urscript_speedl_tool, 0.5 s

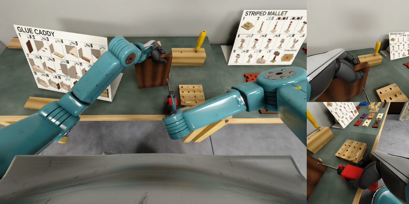R 94 548 269, -37 70 61, 92 38 11, 36, tips 15 20 124, 20 70 125, 4 71 125. L 47 421 433, 67 74 2, 4 -2 -100, 11, tips 17 -36 124, 20 -62 125, 4 -61 125. Base. Head 0 62. Camera 1410, 0 88 47, 100 0 0

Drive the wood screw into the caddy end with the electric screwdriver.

speedl(in_tool([-0.003, 0.004, 0.002, 0.51, 0.00, 0.45]), a=5) # right
rq_move(200) # right
set_thumb([0.000, 0.000, 0.000]) # right
set_index([0.000, 0.000, 0.000]) # right
set_middle([0.000, 0.000, 0.000]) # right
speedl(in_tool([0.000, 0.000, 0.000, 0.00, 0.00, 0.00]), a=5) # left
rq_move(255) # left
set_thumb([0.000, 0.000, 0.000]) # left
set_index([0.000, 0.000, 0.000]) # left
set_middle([0.000, 0.000, 0.000]) # left
set_base([0.000, 0.000, 0.000])
set_head([0.00, 0.00])
